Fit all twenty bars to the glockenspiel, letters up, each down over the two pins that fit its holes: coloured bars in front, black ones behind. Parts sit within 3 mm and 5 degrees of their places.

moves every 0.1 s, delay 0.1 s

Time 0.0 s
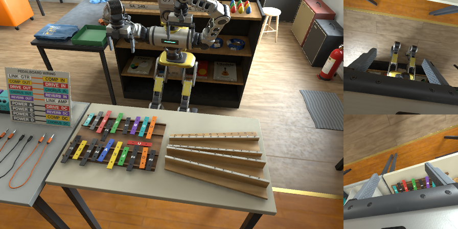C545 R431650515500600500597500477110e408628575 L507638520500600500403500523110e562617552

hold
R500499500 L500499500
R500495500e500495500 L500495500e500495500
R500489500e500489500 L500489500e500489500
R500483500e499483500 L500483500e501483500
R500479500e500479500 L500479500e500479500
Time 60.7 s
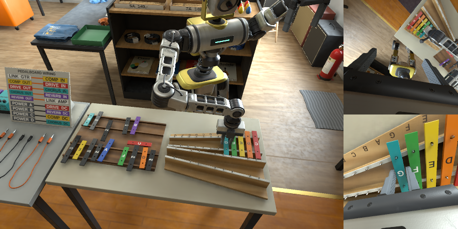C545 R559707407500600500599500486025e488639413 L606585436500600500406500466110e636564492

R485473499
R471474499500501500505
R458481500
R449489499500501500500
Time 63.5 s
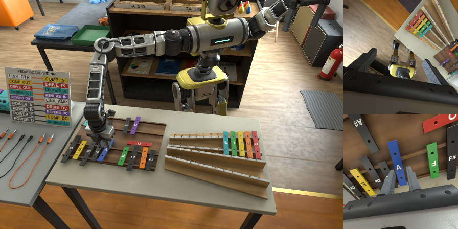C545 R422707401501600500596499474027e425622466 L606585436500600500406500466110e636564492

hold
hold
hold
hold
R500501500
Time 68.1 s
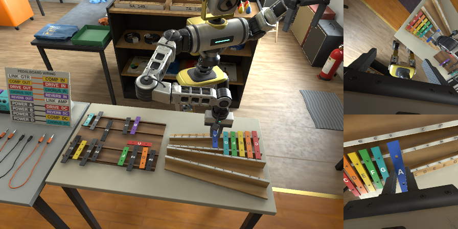C545 R546695407499600500401499513021e473634416 L606585436500600500406500466110e636564492

R510521500
R503515500
R500507501
hold
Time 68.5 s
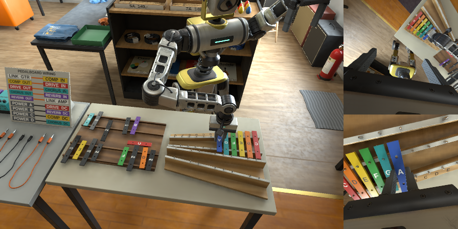C545 R550703407500600500401500514021e479638415 L606585436500600500406500466110e636564492

R500500500
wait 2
R499500500
R498501500500501500500
R498503501
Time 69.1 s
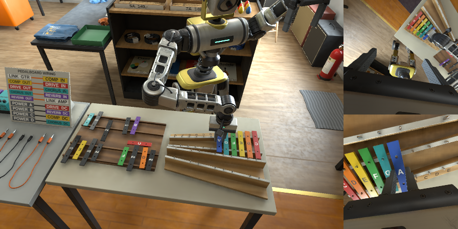C545 R550703408500600500401500514021e479638415 L606585436500600500406500466110e636564492

R499504501
R500505500
R500506500
R500506500
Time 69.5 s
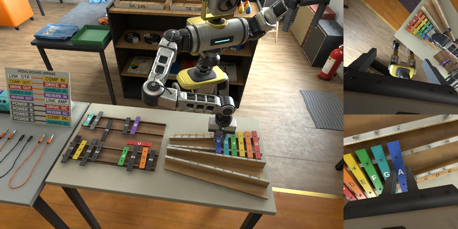C545 R550705408500600500401500515021e479639415 L606585436500600500406500466110e636564492

R500505500
R500504500
hold
hold
hold
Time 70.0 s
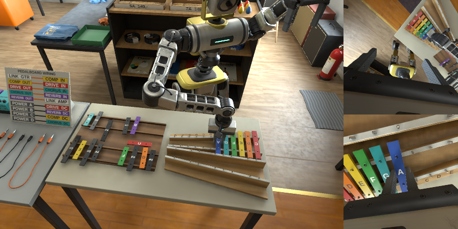C545 R550707408500600500401500514021e479640415 L606585436500600500406500466110e636564492

R500500500
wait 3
R500500500500500500514
R500500500500500500504
hold
hold
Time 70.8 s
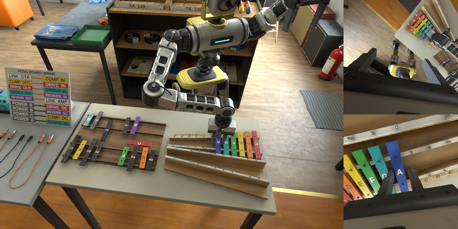C545 R549707408500600500401500515035e479640415 L606585436500600500406500466110e636564492

R500497499
R499490499
R495484500
R485481503
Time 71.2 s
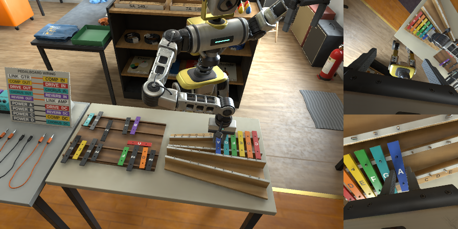C545 R550705407500600500401500514025e479639415 L606585436500600500406500466110e636564492

R472482506
R457488510
R448494512500500500507
R444498512
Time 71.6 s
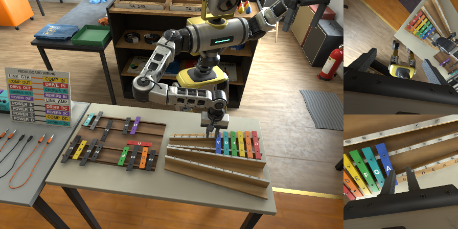C545 R538698410500600500401500514025e467636418 L606585436500600500406500466110e636564492

R444500512
R444502512
R444502512501501501500
R443500512
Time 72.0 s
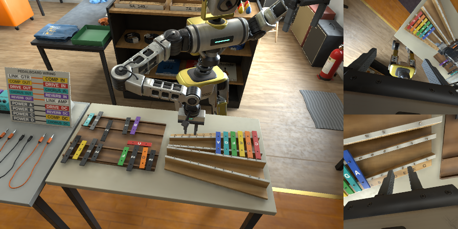C545 R515698415501600499401501515032e445632433 L606585436500600500406500466110e636564492

R444499513
R445499515
R445500517
R446500520
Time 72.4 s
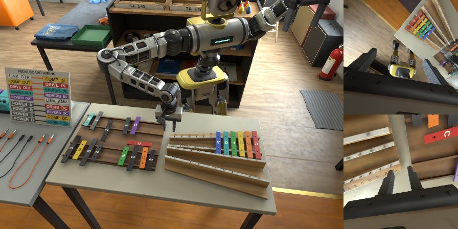C545 R491697420500600500401500515032e429625454 L606585436500600500406500466110e636564492

R447500522e485482561
R449500525
R451502527500501500500
R454507529
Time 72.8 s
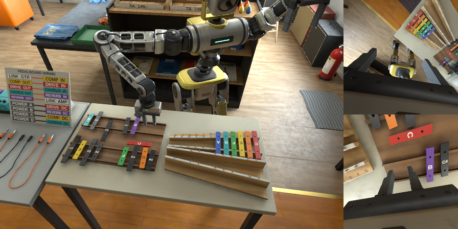C545 R468697429500600500401500515032e423617479 L606585436500600500406500466110e636564492

R461513527
R473521519e503495518
R484524510e500502504
R493521503
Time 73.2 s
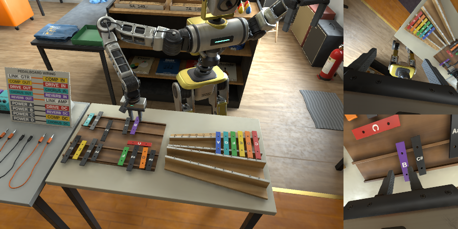C545 R452703440500600500401500516032e424611495 L606585436500600500406500466110e636564492

R498514501
hold
hold
hold
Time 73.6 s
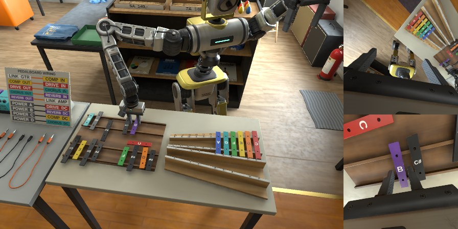C545 R450709441500600500401500516032e424613493 L606585436500600500406500466110e636564492

R500502498
R501505497
R501508497
R501510499
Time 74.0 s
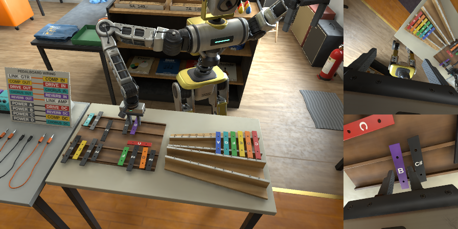C545 R450711440500600500401500516032e423613492 L606585436500600500406500466110e636564492

R500508500
R499504500
hold
R500501500
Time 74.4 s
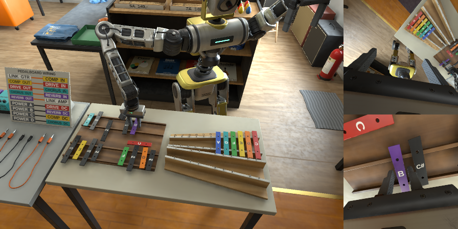C545 R450713440500600500401500516032e423614489 L606585436500600500406500466110e636564492

R500500500500500500468
R500500500
hold
hold
R501499500
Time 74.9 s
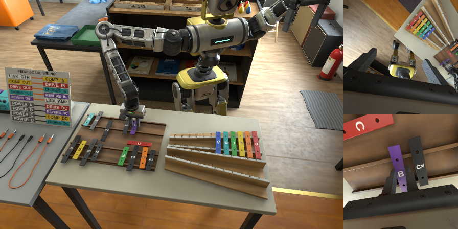C545 R450713440500600500401500516021e423614489 L606585436500600500406500466110e636564492

R501492499
R501483498
R504470496
R510460493e502497514
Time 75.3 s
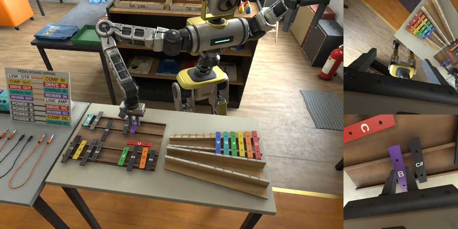C545 R450709439500600500401500516021e423613491 L606585436500600500406500466110e636564492

R519462486e499503502
R529471479
R539485472
R544495470
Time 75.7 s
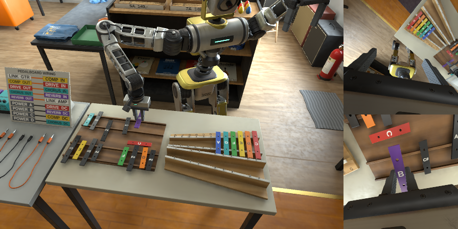C545 R460694432500600500401500516021e423614491 L606585436500600500406500466110e636564492

R547500472
R549500475499499500500
R551499479
R554499481
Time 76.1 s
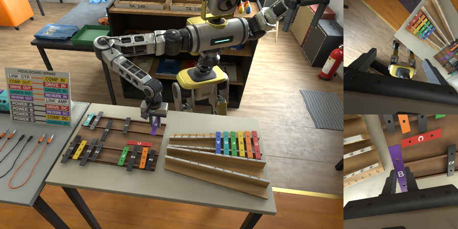C545 R480694421500600500401500515021e425621467 L606585436500600500406500466110e636564492

R555499484
R556499487
R555499489500499499500e535514451
R555499490e539509454
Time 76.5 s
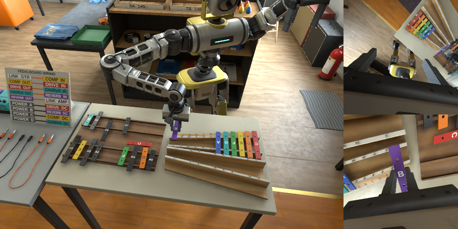C545 R504694415500600500401500515021e436628444 L606585436500600500406500466110e636564492

R554499490
R552500490
R550504490
R547508490500499500500
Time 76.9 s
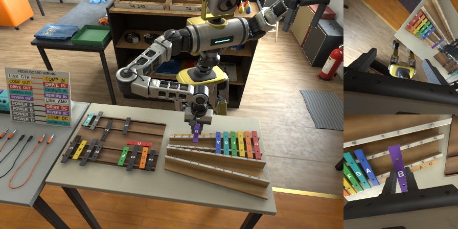C545 R527694411500600500401500514021e453633426 L606585436500600500406500466110e636564492

R537513491
R526517493
R513517496
R505513498
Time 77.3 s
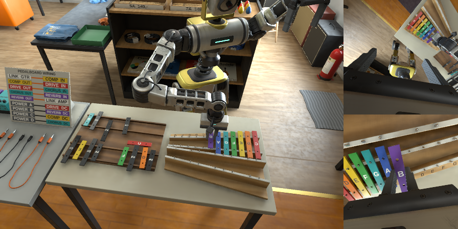C545 R541700408500600500401500514021e469637418 L606585436500600500406500466110e636564492

R501507499
hold
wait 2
R499500500
R498501500
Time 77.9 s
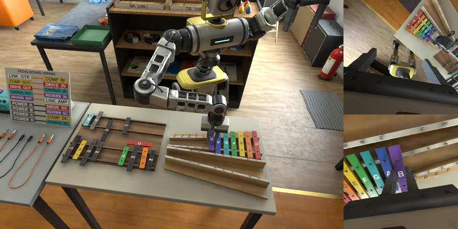C545 R542703407500600500401500514021e471639418 L606585436500600500406500466110e636564492

R498503500500501500500
R499505500
R500506500
R501506500
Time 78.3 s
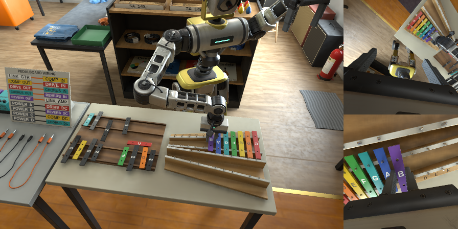C545 R541704407500600500401500515021e470640418 L606585436500600500406500466110e636564492

R500506500
R499506500
R500506500
R500506500
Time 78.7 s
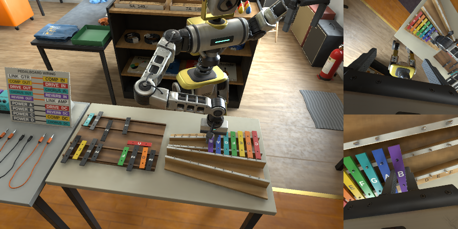C545 R541707407500600500401500514021e471641418 L606585436500600500406500466110e636564492

hold
hold
R500500500
hold
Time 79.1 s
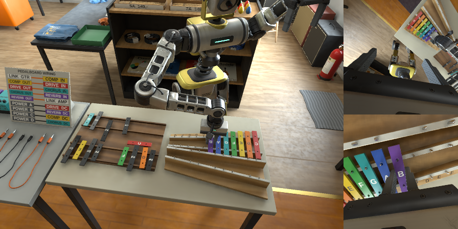C545 R541707407500600500401500514021e471641418 L606585436500600500406500466110e636564492

hold
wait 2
R500500500500500500515
R500500500500500500504
hold
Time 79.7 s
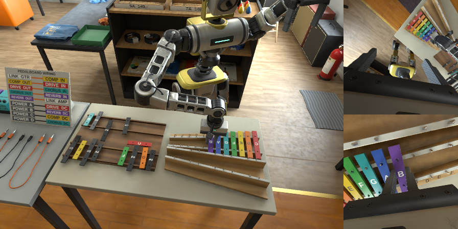C545 R541707407500600500401500515026e471641418 L606585436500600500406500466110e636564492

hold
R500497499
R499490500
R494485500
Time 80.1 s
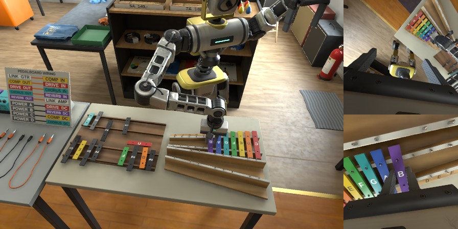C545 R541707407500600500401500515025e471641418 L606585436500600500406500466110e636564492

R486483501
R474484501500504500500
R460488503500512500500
R451493505500520500504
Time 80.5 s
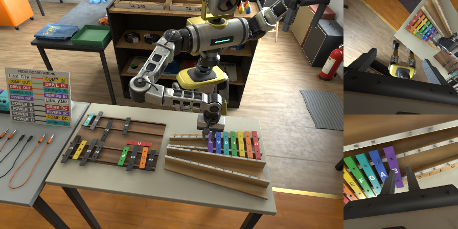C545 R535700407500600500401500517025e464637420 L606585436500600500406500466110e636564492

R451497505500528500500
R453498504500533500500
R453499504500535500500
R453500504501535500500
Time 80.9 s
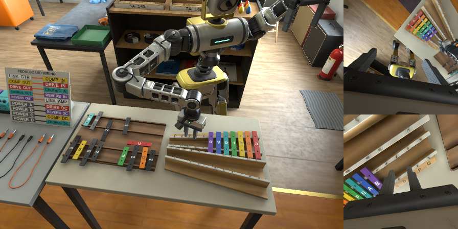C545 R515698409500600499415501552029e447634432 L606585436500600500406500466110e636564492

R454502503501534500500
R455502503500534500500
R454500503500535501500
R454499503500535501500
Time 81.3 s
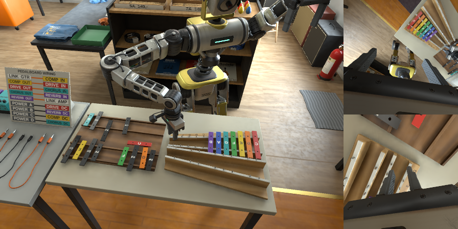C545 R495698410501600500451501587029e434629446 L606585436500600500406500466110e636564492

R455501502500534500500
R454506503501531500500
R454511504501524500500
R460517504500515500500
